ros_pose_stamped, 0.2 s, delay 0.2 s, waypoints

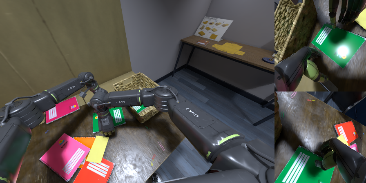R 391 108 782, 39 5 -92, -91 -11 -39, 30, tips 15 24 124, 21 69 125, 4 70 126, -13 70 122, -28 72 109. L 559 189 790, 5 34 -94, 14 93 35, 79, tips 15 0 124, 21 -94 126, 4 -94 125, -12 -95 122, -27 -95 107. Base. Head -8 46. Camera 103 -9 1355, 69 -10 -72, -14 -99 0
right_pose: {position: {x: 0.3905, y: 0.1076, z: 0.7823}, orientation: {x: -0.733, y: 0.650, z: -0.132, w: 0.150}}
right_gripper: {position: 0.0302}
right_thumb: {thumb_x: 0.0151, thumb_y: 0.0243, thumb_z: 0.1242}
right_index: {index_x: 0.0209, index_y: 0.0692, index_z: 0.1252}
right_middle: {middle_x: 0.0040, middle_y: 0.0697, middle_z: 0.1257}
right_ring: {ring_x: -0.0126, ring_y: 0.0703, ring_z: 0.1219}
right_little: {little_x: -0.0277, little_y: 0.0721, little_z: 0.1090}
left_pose: {position: {x: 0.5591, y: 0.1887, z: 0.7899}, orientation: {x: 0.075, y: 0.981, z: 0.176, w: 0.013}}
left_gripper: {position: 0.0792}
left_thumb: {thumb_x: 0.0147, thumb_y: 0.0002, thumb_z: 0.1243}
left_index: {index_x: 0.0214, index_y: -0.0941, index_z: 0.1256}
left_middle: {middle_x: 0.0038, middle_y: -0.0940, middle_z: 0.1252}
left_ring: {ring_x: -0.0124, ring_y: -0.0945, ring_z: 0.1217}
left_little: {little_x: -0.0274, little_y: -0.0954, little_z: 0.1068}
base: {forward: 0.0000, left: 0.0000, turn_left: 0.000}
head: {pan: -0.139, tilt: 0.801}

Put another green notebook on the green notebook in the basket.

right_pose: {position: {x: 0.4030, y: 0.1084, z: 0.7603}, orientation: {x: -0.735, y: 0.650, z: -0.128, w: 0.146}}
right_gripper: {position: 0.0305}
right_thumb: {thumb_x: 0.0147, thumb_y: 0.0237, thumb_z: 0.1243}
right_index: {index_x: 0.0209, index_y: 0.0695, index_z: 0.1252}
right_middle: {middle_x: 0.0040, middle_y: 0.0701, middle_z: 0.1250}
right_little: {little_x: -0.0277, little_y: 0.0715, little_z: 0.1089}
left_pose: {position: {x: 0.5541, y: 0.1880, z: 0.7691}, orientation: {x: 0.074, y: 0.982, z: 0.172, w: 0.014}}
left_gripper: {position: 0.0791}
left_thumb: {thumb_x: 0.0148, thumb_y: 0.0007, thumb_z: 0.1247}
left_index: {index_x: 0.0214, index_y: -0.0943, index_z: 0.1255}
left_little: {little_x: -0.0272, little_y: -0.0953, little_z: 0.1070}
base: {forward: 0.0003, left: -0.0002, turn_left: 0.000}
head: {pan: -0.137, tilt: 0.801}
